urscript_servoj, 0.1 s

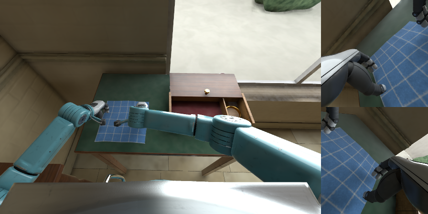R joints 48 -5 -85 70 8 -76 84, 442 89 854, 0 0 -100, 100 -2 0, 49, tips 15 15 124, 21 79 125, 4 79 125. L joints 7 33 -21 103 16 -60 27, 449 279 855, 0 0 -100, -100 2 0, 50, tips 15 -14 124, 21 -79 125, 4 -79 125. Torso joints 414. Base. Head 0 57. Camera 107 0 1458, 55 0 -83, 0 -100 0
servoj([0.8398, -0.0869, -1.4865, 1.2244, 0.1331, -1.3334, 1.4686]) # right
rq_move(124) # right
set_thumb([0.015, 0.015, 0.124]) # right
set_index([0.021, 0.079, 0.125]) # right
set_middle([0.004, 0.079, 0.125]) # right
servoj([0.1218, 0.5788, -0.3614, 1.7943, 0.2858, -1.0390, 0.4734]) # left
rq_move(123) # left
set_thumb([0.015, -0.014, 0.124]) # left
set_index([0.021, -0.079, 0.125]) # left
set_middle([0.004, -0.079, 0.125]) # left
set_torso([0.414])
set_base([0.000, 0.000, 0.0000])
set_head([-0.0007, 0.9866])

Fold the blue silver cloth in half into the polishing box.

servoj([0.8278, -0.0998, -1.4934, 1.1785, 0.1224, -1.2967, 1.4763]) # right
servoj([0.1191, 0.5664, -0.3678, 1.7567, 0.2743, -1.0018, 0.4686]) # left
rq_move(124) # left
